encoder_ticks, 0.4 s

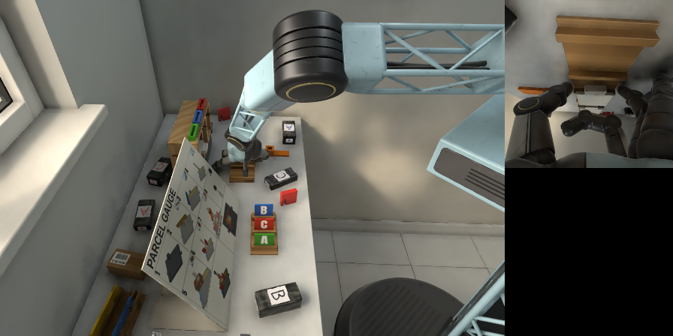R joints -57 82 -40 91 32 12 -29, 762 207 27, 41 -37 -84, 67 74 0, 82, tips 0 -41 176, 30 113 166, 0 64 178, -30 -25 119. Torso joints 731. Base. Camera 17 814 840, 57 -48 -67, -65 -76 0
1400,2987,1590,3082,2414,2190,1714,82,0,-41,176,30,113,166,0,64,178,-30,-25,119,731,0,0,2048

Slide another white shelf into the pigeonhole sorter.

1399,2982,1590,3086,2413,2190,1713,82,0,-40,176,30,113,166,0,64,178,-30,-25,119,731,0,0,2048
